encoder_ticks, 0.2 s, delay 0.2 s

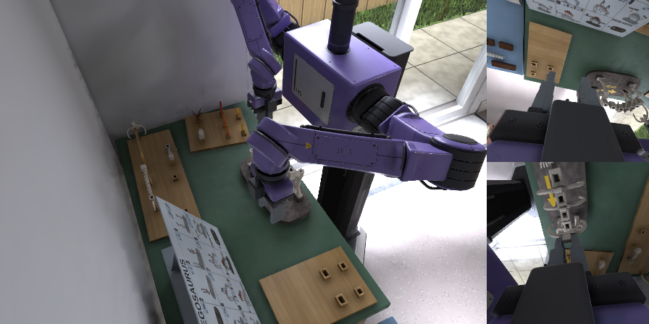R joints 153 19 59 134 -23 -65 8, 271 -36 1050, 0 0 -100, 100 2 0, 13. L joints 148 61 49 104 -23 -118 75, 460 319 1151, 0 0 -100, 0 -100 0, 40. Torso joints 770. Base. Camera 707 721 1822, -29 -61 -74, -89 46 -4
3794,2267,2724,3576,1788,1311,2139,13,3726,2740,2611,3232,1784,703,2902,40,770,0,0,2048

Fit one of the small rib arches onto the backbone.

3766,2228,2693,3593,1717,1393,2142,0,3726,2739,2611,3232,1784,703,2902,40,770,0,0,2048
